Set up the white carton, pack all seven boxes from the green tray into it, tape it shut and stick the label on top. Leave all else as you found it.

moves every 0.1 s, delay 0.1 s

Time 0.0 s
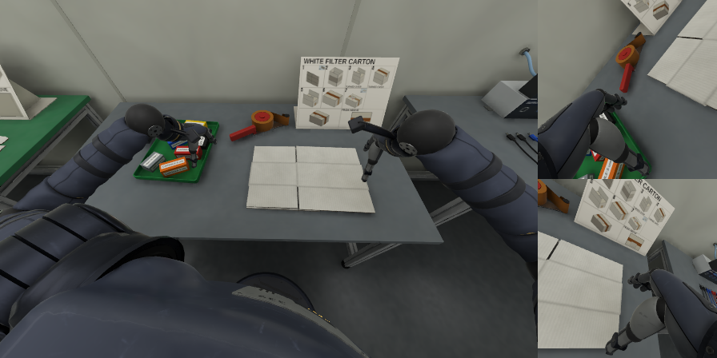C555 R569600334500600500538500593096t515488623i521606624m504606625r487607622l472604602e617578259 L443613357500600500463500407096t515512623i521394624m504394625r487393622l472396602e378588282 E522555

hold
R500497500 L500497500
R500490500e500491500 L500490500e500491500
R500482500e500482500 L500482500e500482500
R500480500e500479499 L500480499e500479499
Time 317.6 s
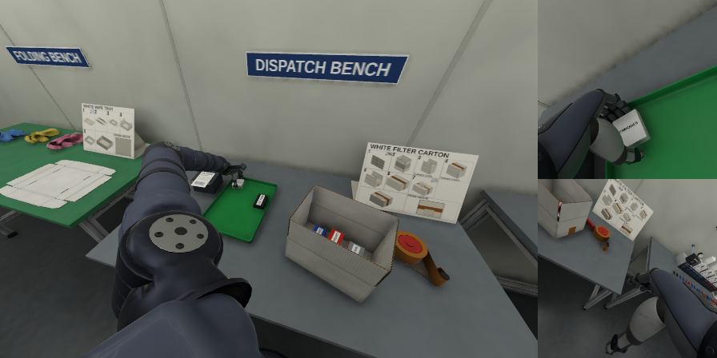C540 R620573197500600500539500592096t515488623i521605624m504606625r488606621l472604602e572556114 L458658437511599501483503401062t515492625i521416625m504414626r487415622l473413609e430566351 E553539

Lm500505500r500505500l499505500
Lt500496500i500505500m500505500r500505500l499504500
Lt500496500i500505500m500505500r500505500l500505500
Lt500501500i500505500m500505500r500505500l500505500
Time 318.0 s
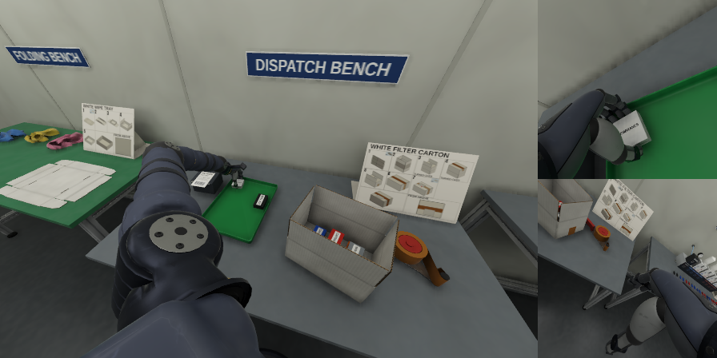C540 R620573197500600500539500592096t515488623i521605624m504606625r488606621l472604602e572556114 L458658437511599501483503401053t515489625i521421626m504419625r487421622l473419609e430566351 E553539

Li500499500m500505500r500499500l500505500
Lm500505500l500506500
Lm500505500r500498500
Lt500493500i500504500m500501500r500501500
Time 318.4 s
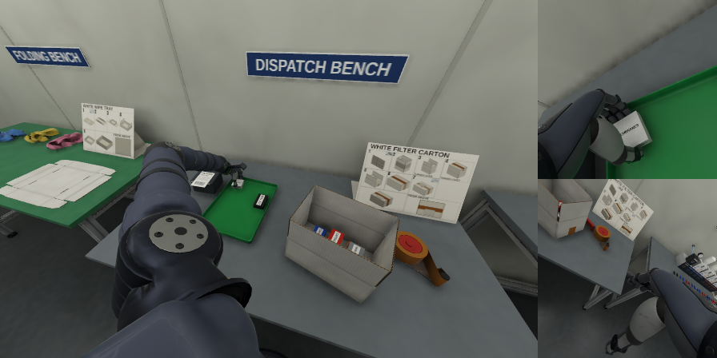C540 R620573197500600500539500592096t515488623i521605624m504606625r488606621l472604602e572556114 L458658437510600501483502401054t515491625i521420626m504424626r487420622l473421609e430566351 E553539

Lt501485499i500509499m500502499
Lt501478497i500512498m500504498r500503500
L502504496m500506498
L503487496t501479496i500513498m500508498r500503500l499508501
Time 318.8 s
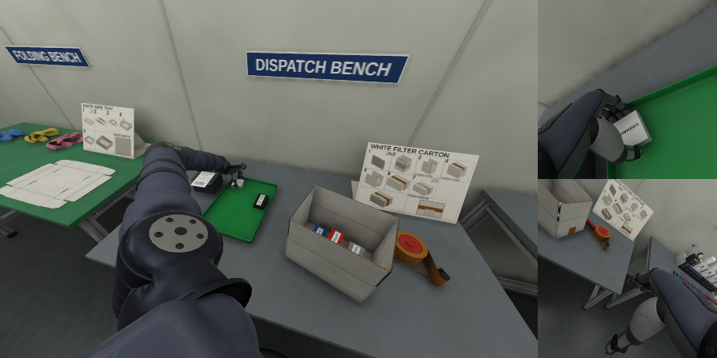C540 R620573197500600500539500592096t515488623i521605624m504606625r488606621l472604602e572556114 L458658437510600501483502401049t515487625i521423625m504423625r487422622l473421609e430566351 E553539

L505467494497502499500
L511457488499506499500l500503500
L520459479500511500500
L526465473500514500500
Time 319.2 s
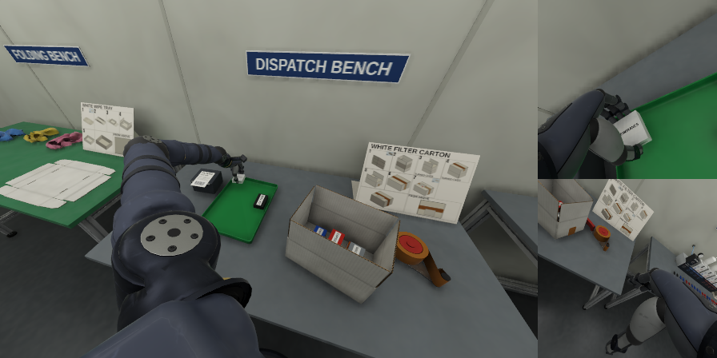C540 R620572196500600500539500592096t515488623i521605624m504606625r488606621l472604602e573556113 L463643431510600498474501403049t516488624i521423625m504423625r487423622l473428609e421559345 E553539

L529469471499516499500
L530470471499518500500
L531470470499518500500
L531469470499517499500e490499492
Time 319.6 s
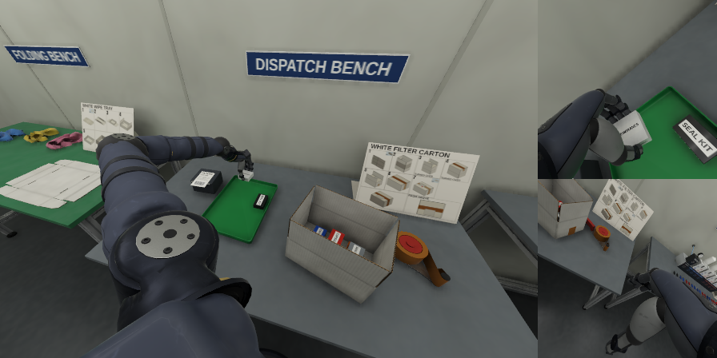C540 R620572196500600500539500592096t515488623i521605624m504606625r488606621l472604602e573556113 L476629418508600495451500413049t516488624i521423625m504423625r487423622l473428609e414555339 E553539

L531469470499517499500e492501494
L531469470500518500500e495501495
L531470470500518500500
L530471470499517500500t499479497r500503499
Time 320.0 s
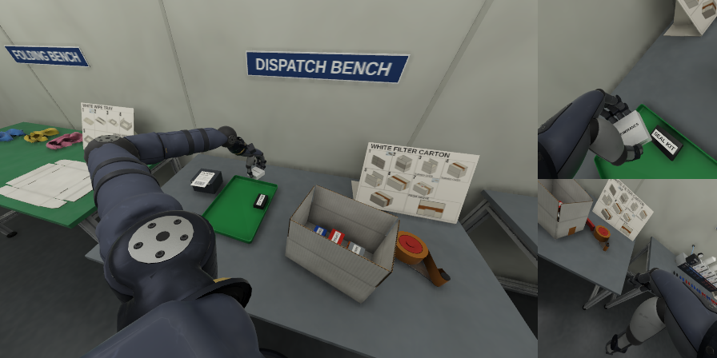C540 R620572196500600500539500592096t515488623i521605624m504606625r488606621l472604602e573556113 L489615405507600494429500429049t516488624i521423625m504423625r487423622l473428609e411555337 E553539

L530470470499517500500
L531472470499517500500
L532475470499517499500
L533479469499518499500
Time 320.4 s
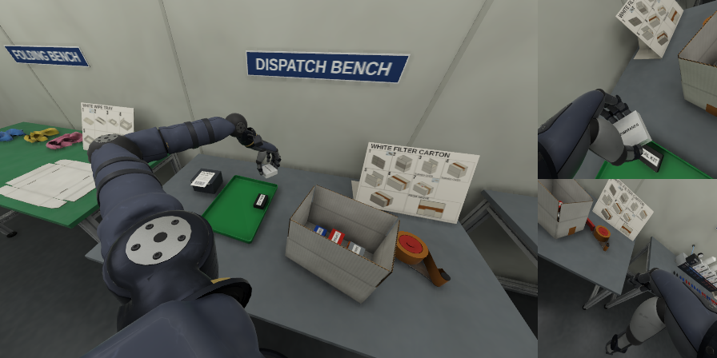C540 R620572196500600500539500592096t515488623i521605624m504606625r488606621l472604602e573556113 L503603391505599491414500450049t515488624i521424625m504423625r487423621l473428609e413555339 E553539

L534483469500518500500
L535487468500517500500
L536491467499517500500
L537495467499518500500
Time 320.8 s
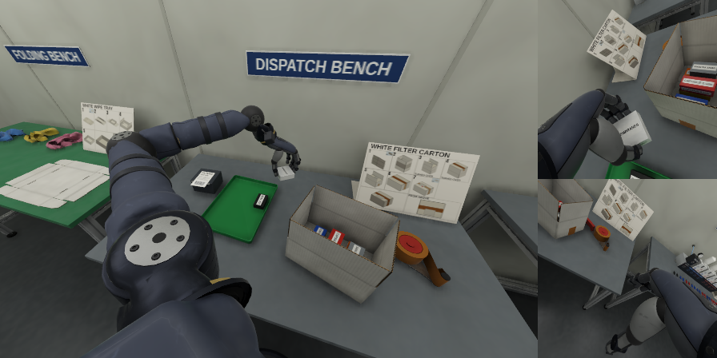C540 R620572196500600500539500592096t515488623i521605624m504606625r488606621l472604602e573556113 L518597376502599490403500475049t515488624i521424625m504423625r487423621l473428609e421556345 E553539

L538499467500518500500
L539501466500517500500e529501518
L539502466500517500500e532499517
L539502466500518499500e535500516
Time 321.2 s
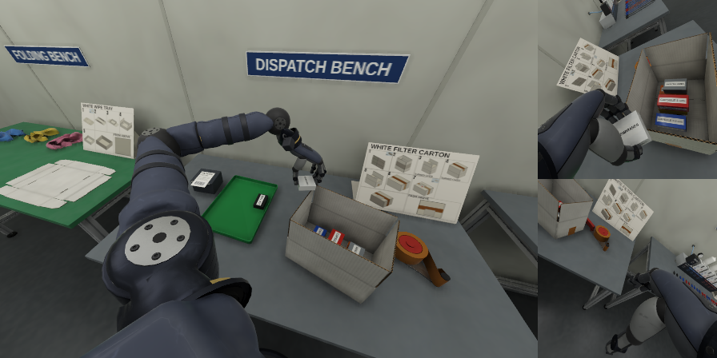C540 R620573196500600500539500592096t515488623i521605624m504606625r488606621l472604602e572556113 L535598361499600490400499502049t515488624i521424625m504423625r487423621l473428609e434557353 E553539

L539502466499518499500e538501515
L539502466499517500500e542502514
L539502466500517500500e544500512
L539502466500518500500
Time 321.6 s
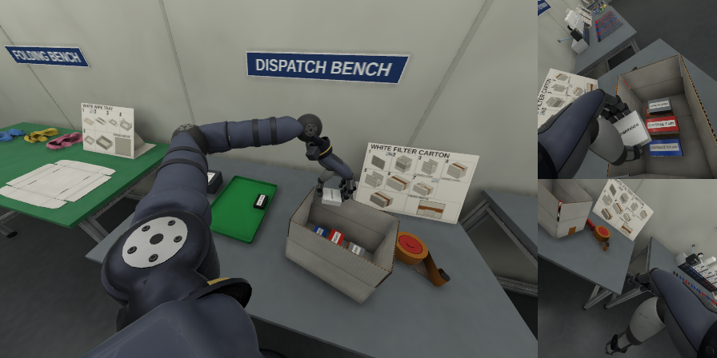C540 R620573196500600500539500592096t515488623i521605624m504606625r488606621l472604602e572556113 L552598346496599490404500529049t515488624i521424625m504423625r487423621l473428609e453557358 E553539

L539501466500517499500
L539502465500517499500
L537502467500517500500
L525502478500511500500
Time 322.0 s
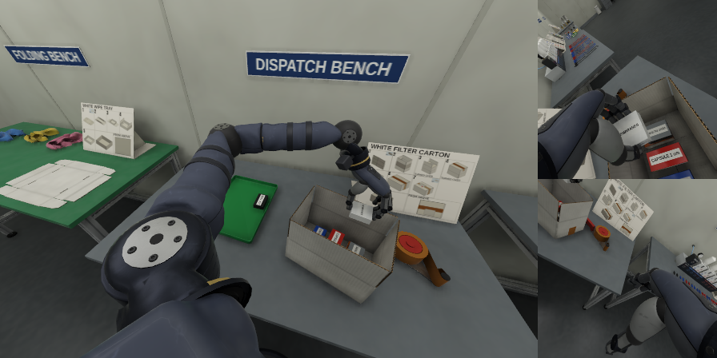C540 R620573196500600500539500592096t515488623i521605624m504606625r488606621l472604602e572556113 L570599331494599491416500554049t515488624i521424625m504423625r487423621l473428609e476559359 E553539

L509500491500504499500
L500499499
hold
L499500501
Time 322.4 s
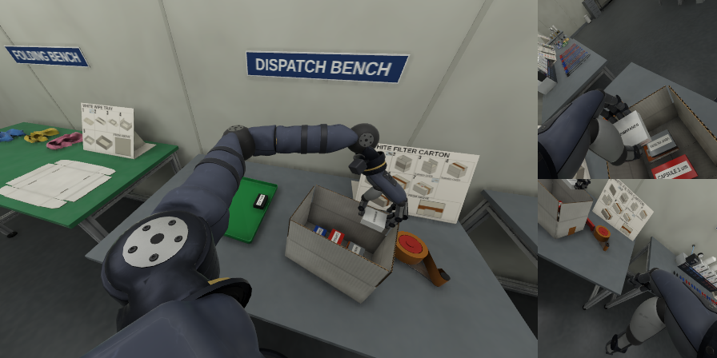C540 R620572196500600500539500592096t515488623i521605624m504606625r488606621l472604602e573556113 L572599328494599491418500557049t515488624i521424625m504423625r487423621l473428609e479559359 E553539

hold
hold
hold
hold
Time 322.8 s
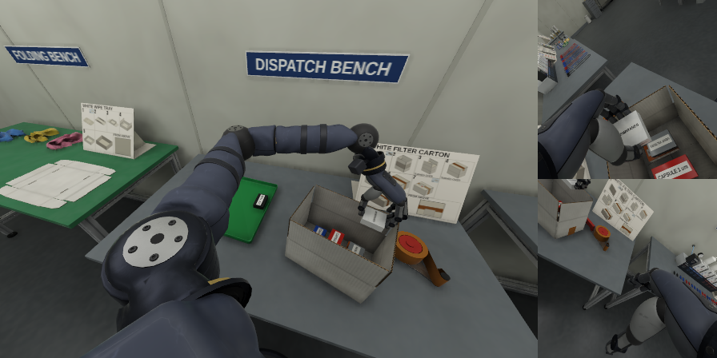C540 R620573196500600500539500592096t515488623i521605624m504606625r488606621l472604602e572556113 L572599328494599491418500557049t515488624i521424625m504423625r487423621l473428609e478559359 E553539

hold
Lt501478497i499512498
hold
hold
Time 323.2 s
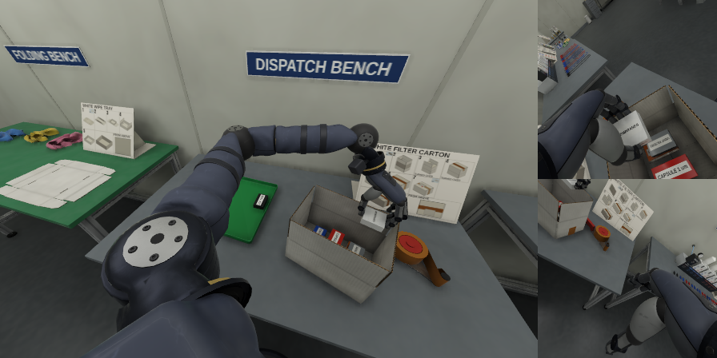C540 R620573196500600500539500592096t515488623i521605624m504606625r488606621l472604602e572556113 L572599328494599491418500557049t515488624i520424625m504423625r487423621l473428609e478559359 E553539

hold
hold
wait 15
L500520500
L501541500500501500500e502514499
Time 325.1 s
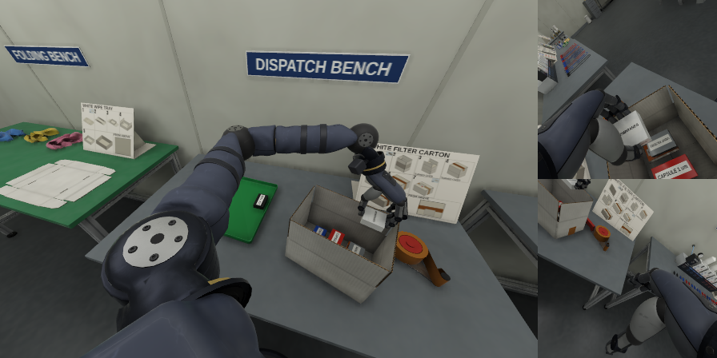C540 R620573196500600500539500592096t515488623i521605624m504606625r488606621l472604602e572556113 L572603328494599491418500557049t515488624i520424625m504423625r487423621l473428609e478561359 E553539

L501548500e500515499
L501547499500501500500
L500547498
L500545499
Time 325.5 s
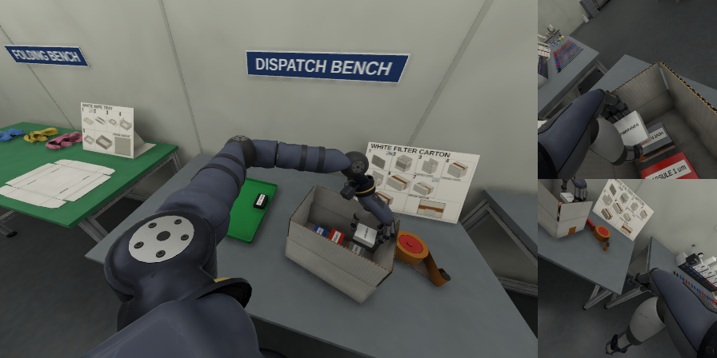C540 R620572196500600500539500592096t515488623i521605624m504606625r488606621l472604602e572556113 L572624328494599491419500558049t515488624i520424625m504424625r487423621l473428609e479568358 E553539

L500539500
L500531500
L500521500
L500513500e502502499
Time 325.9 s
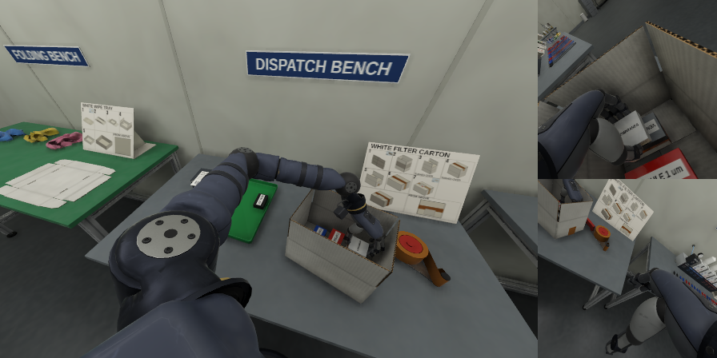C540 R620572196500600500539500592096t515488623i521605624m504606625r488606621l472604602e572556113 L572638328494599491419500558049t515488624i520424625m504424625r487423621l473428609e480575357 E553539

Lt500479497m501507499r501502500
hold
L500500500
hold
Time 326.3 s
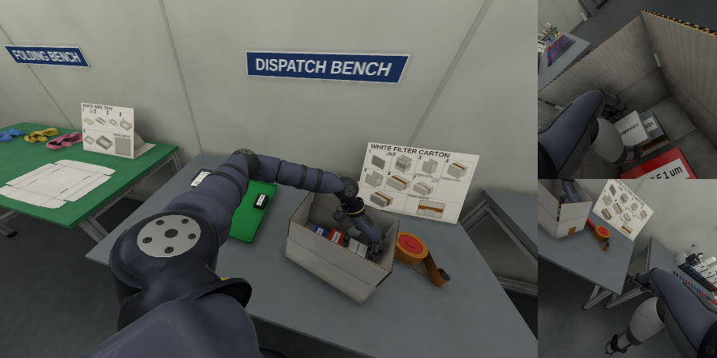C540 R620573196500600500539500592096t515488623i521605624m504606625r488606621l472604602e572556113 L572640328494599491419500558049t515488624i520424625m504423625r488423621l473428609e481575357 E553539

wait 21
Lt500487499i500507499m500504499r500501500
Lt500498500i500501500m500501500r500501500
Lt500501500i500499500m500499500r500499500l500499500
Lt500502500i500497500m500497500r500497500l500497500
Lt500503500i500496500m500496500r500496500l500495500
Lt500504500i500493500m500493500r500493500l500491500
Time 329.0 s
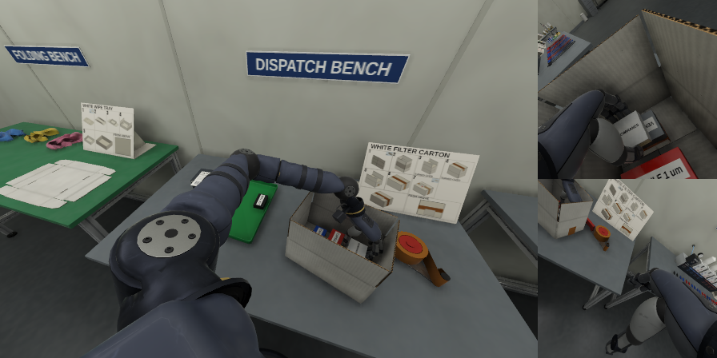C540 R620573196500600500539500592096t515488623i521605624m504606625r488606621l472604602e572556113 L572640328494599491419500558055t515491624i521420625m504421625r488420622l473425609e481575357 E553539

Lt500502500i500495500m500493500l500488500
Lt500499500m500493500
L500492500
L499472500m500496499
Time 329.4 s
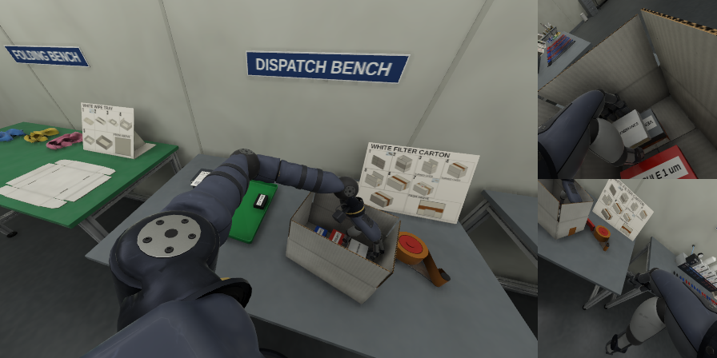C540 R620573196500600500539500592096t515488623i521605624m504606625r488606621l472604602e572556113 L572639328494599491419500558062t515492624i521416625m504414626r488415622l473413609e480575357 E553539

L498456502
L495452506m499499500
L494452507m500502500
L498452502m500503500e497477503
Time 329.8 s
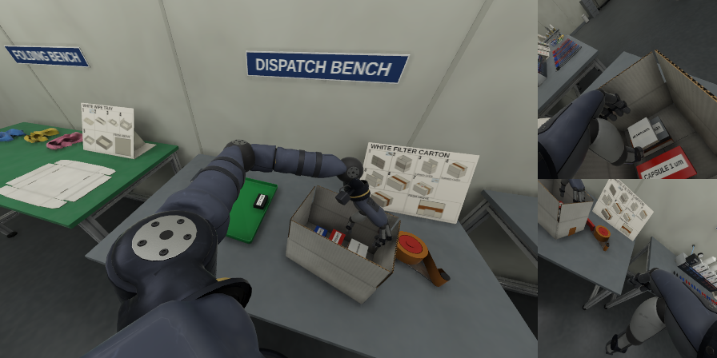C540 R620573196500600500539500592096t515488623i521605624m504606625r488606621l472604602e572556113 L571618330494599492419500558062t515492624i521416625m504412625r488415622l473413609e477567359 E553539

L503452497
L505452494
L505460494
L503479497
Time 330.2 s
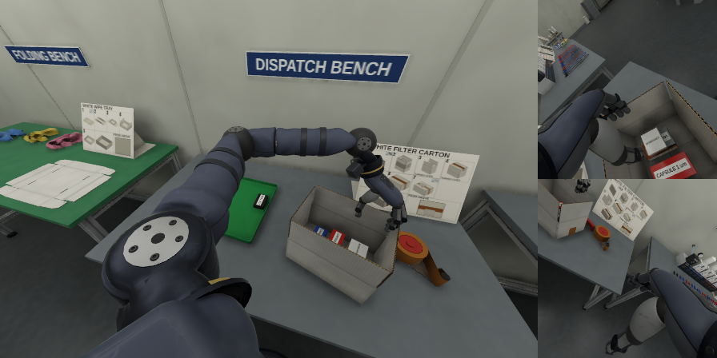C540 R620573196500600500539500592096t515488623i521605624m504606625r488606621l472604602e572556113 L572598328494599492419500558061t515492624i521416625m504415625r488415622l473413609e479558359 E553539

hold
L500500501
hold
hold
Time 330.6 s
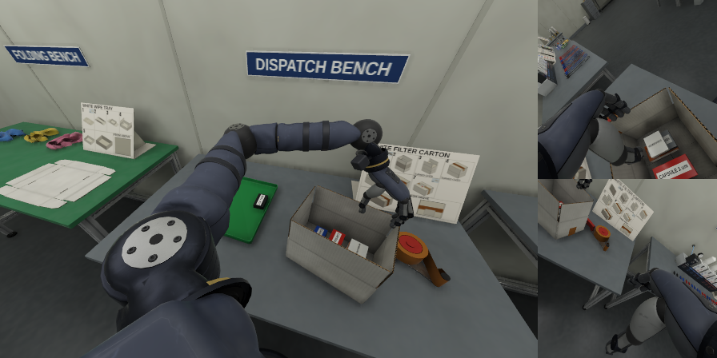C540 R620573196500600500539500592096t515488623i521605624m504606625r488606621l472604602e572556113 L572597328494599491419500558061t515492624i521416625m504415625r488415622l473413609e480558359 E553539

hold
hold
B501500500
B508500500
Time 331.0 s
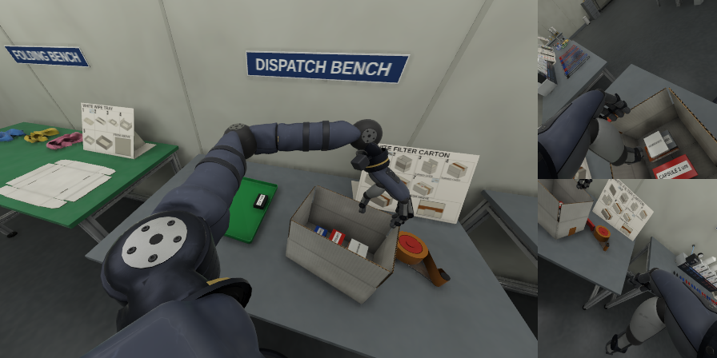C540 R620573196500600500539500592096t515488623i521605624m504606625r488606621l472604602e573556113 L572597328494599491419500558061t515492624i521416625m504415625r488415622l473413609e480558359 E553539

B517500500
B519500503
L503502502
hold
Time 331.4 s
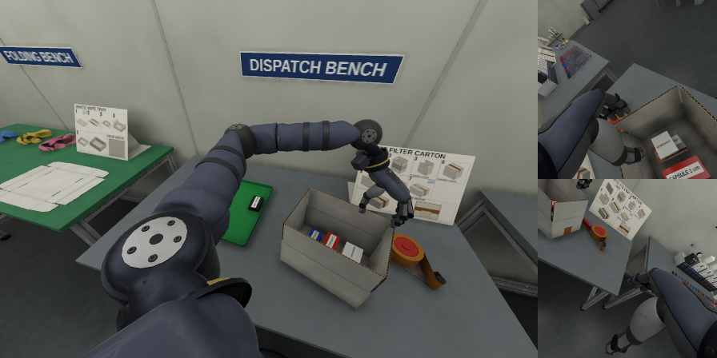C540 R619573196499600500539501592096t515488623i521605624m504606625r488606621l472604602e570556112 L572597328493599491419500558061t515492624i521416625m504415625r488415622l473413609e478558358 E553539

hold
hold
hold
hold
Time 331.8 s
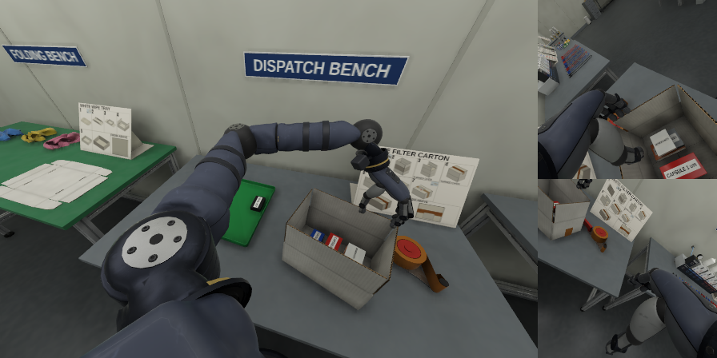C540 R620572196500600500539500592096t515488623i521605624m504606625r488606621l472604602e573556114 L573596328494599492419500558061t515492624i521416625m504415625r488415622l473413609e480558359 E553539

hold
hold
hold
hold
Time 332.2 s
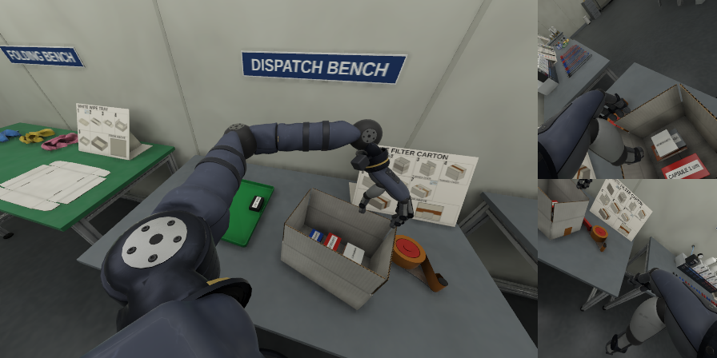C540 R620572196500600500539500592096t515488623i521605624m504606625r488606621l472604602e573556113 L573597328494599491419500558061t515492624i521416625m504415625r488415622l473413609e480558359 E553539

hold
hold
hold
hold
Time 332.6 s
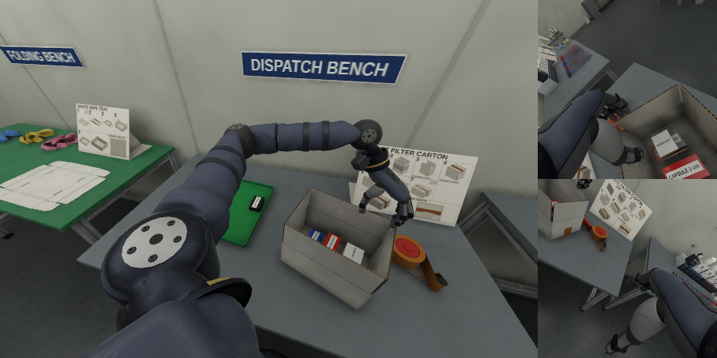C540 R620573196500600500539500592096t515488623i521605624m504606625r488606621l472604602e572556113 L572597328494599491419500558061t515492624i521416625m504415625r488415622l473413609e480558359 E553539

hold
hold
hold
hold
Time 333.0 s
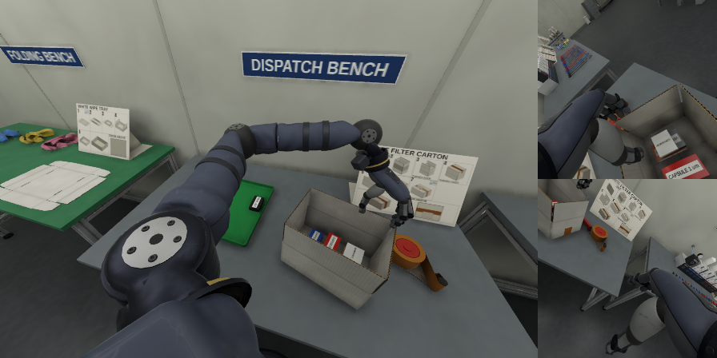C540 R620573196500600500539500592096t515488623i521605624m504606625r488606621l472604602e572556113 L572597328494599491419500558061t515492624i521416625m504415625r488415622l473413609e480558359 E553539

hold
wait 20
L479499512499498497500t500503500i500496500m500497500r500496500l500498500
L458499523497495495500
L449499528496494494500
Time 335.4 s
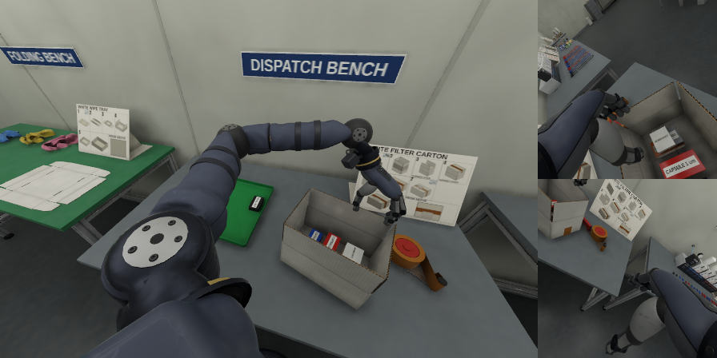C540 R620573197500600500539500592096t515488623i521605624m504606625r488606621l472604602e572556114 L563597333498599489417504555066t515494624i521413625m504412625r488412622l473411609e467559360 E553539

L449499528497494494500l500498500
L452499527497494494500
L454499525497494495500
L454500526497495495500
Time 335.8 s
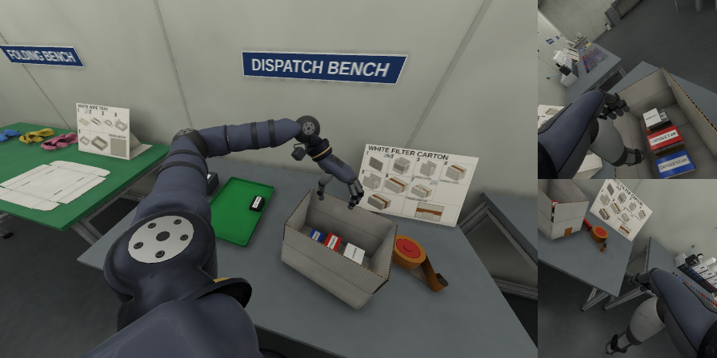C540 R620573196500600500539500592096t515488623i521605624m504606625r488606621l472604602e572556113 L542596345509599485413515547068t515494624i521412625m504412625r488411622l473411609e441560355 E553539

L454502527497495495500
L456507528497495495500
L459512529497496495500
L464517529498496496500
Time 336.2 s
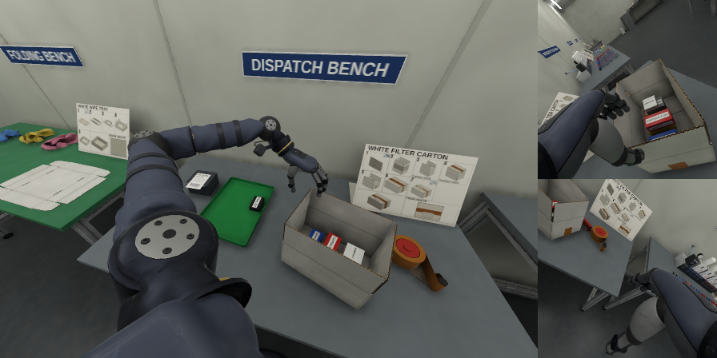C540 R620573196500600500539500592096t515488623i521605624m504606625r488606621l472604602e573556113 L524599357519597482411524539068t515494624i521412625m504412625r488411622l473411609e423557346 E553539

L467521529498496497500
L470527530498497498500
L473532531499498498500
L475535531499498498500
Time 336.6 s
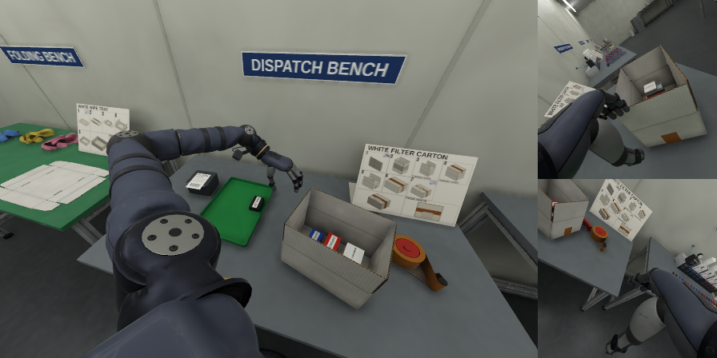C540 R620573196500600500539500592096t515488623i521605624m504606625r488606621l472604602e572556113 L510610371524595481411529534068t515494624i521412625m504412625r488411622l473411609e419556344 E553539

L477537532499498499500
L477538532499498499500
L478537530499498498500
L480533527
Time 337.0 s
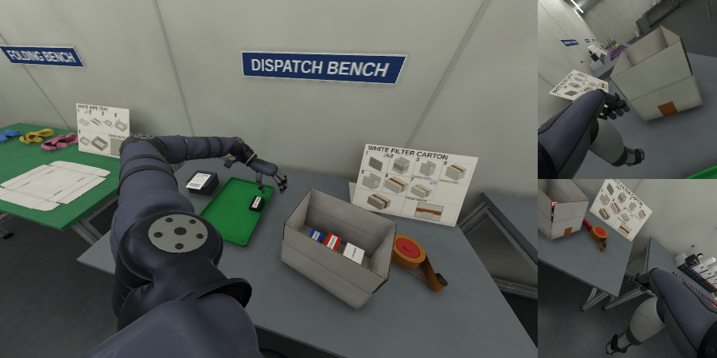C540 R620573196500600500539500592096t515488623i521605624m504606625r488606621l472604602e572556113 L500627385528594479411533531068t515494624i521412625m504412625r488411622l473411609e424560347 E553539

L482529525500499499500
L486523520500499499500
L493512510
L498503502
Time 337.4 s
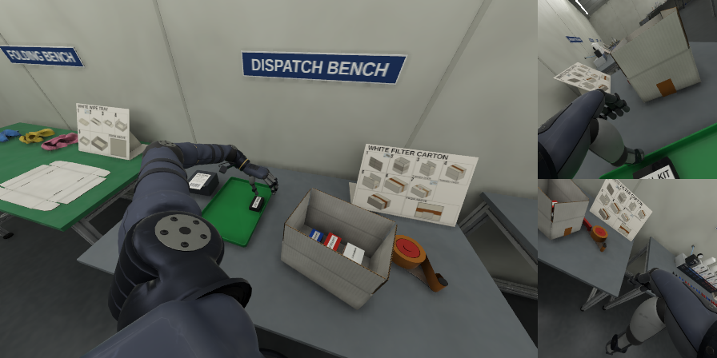C540 R620573196500600500539500592096t515488623i521605624m504606625r488606621l472604602e572556113 L494636393529593479411535530068t515494624i521412625m504412625r488411622l473411609e431566350 E553539

hold
hold
hold
hold
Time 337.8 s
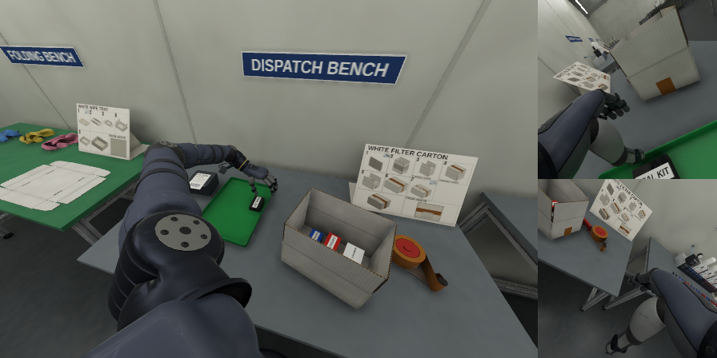C540 R620573196500600500539500592096t515488623i521605624m504606625r488606621l472604602e572556113 L494636393529593479411534530068t515494624i521412625m504412625r488411622l473411609e431566350 E553539

hold
hold
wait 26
L500522502
L500542504
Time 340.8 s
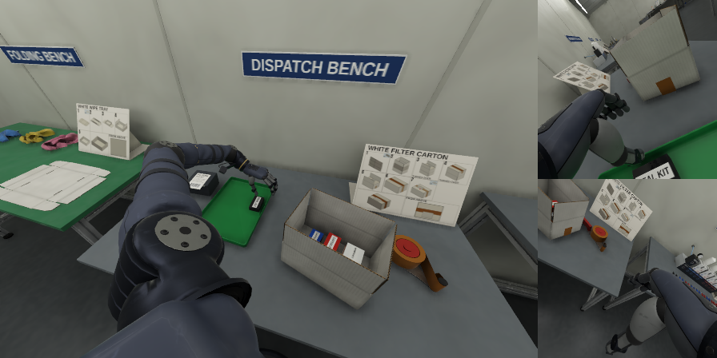C540 R620573196500600500539500592096t515488623i521605624m504606625r488606621l472604602e572556113 L494637393529593479411534530068t515494624i521412625m504412625r488411622l473411609e432568351 E553539

L500538502
L499523501e507520498
L500511500e502512496
L499505499e501507499
